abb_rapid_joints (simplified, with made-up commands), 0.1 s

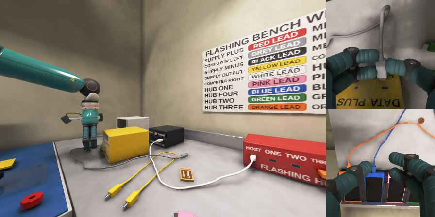R joints 96 124 -55 118 118 -98 -51, 333 -440 231, 0 0 -100, 26 96 0, 22, tips 0 -20 146, 12 19 147, -12 19 146. L joints 77 97 -62 98 -78 78 73, 464 443 35, -3 -7 -100, 61 79 -7, 7, tips 0 14 129, 12 -10 130, -12 -11 130. Torso joints 407. Base. Head 22 0. Camera 182 34 188, 93 37 0, 37 -93 0
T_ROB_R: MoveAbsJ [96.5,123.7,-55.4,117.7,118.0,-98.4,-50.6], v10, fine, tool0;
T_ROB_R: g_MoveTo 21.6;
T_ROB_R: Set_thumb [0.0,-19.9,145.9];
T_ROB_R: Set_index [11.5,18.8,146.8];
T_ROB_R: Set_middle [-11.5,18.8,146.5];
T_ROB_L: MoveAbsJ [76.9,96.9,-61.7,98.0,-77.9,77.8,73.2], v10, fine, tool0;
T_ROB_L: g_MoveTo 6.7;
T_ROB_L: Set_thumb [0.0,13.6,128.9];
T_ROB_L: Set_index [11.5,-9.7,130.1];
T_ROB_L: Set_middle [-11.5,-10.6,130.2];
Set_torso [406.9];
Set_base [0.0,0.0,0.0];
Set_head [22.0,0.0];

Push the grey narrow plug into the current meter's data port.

T_ROB_R: g_MoveTo 21.7;
T_ROB_R: Set_index [11.5,19.4,147.0];
T_ROB_R: Set_middle [-11.5,19.7,146.5];
T_ROB_L: MoveAbsJ [77.1,96.2,-61.7,97.4,-78.3,77.9,73.5], v40, fine, tool0;
T_ROB_L: g_MoveTo 0.0;
T_ROB_L: Set_thumb [0.0,8.5,126.4];
T_ROB_L: Set_index [11.5,-6.2,127.8];
T_ROB_L: Set_middle [-11.5,-6.5,127.8];
Set_base [-0.1,0.0,0.0];
Set_head [21.8,0.0];
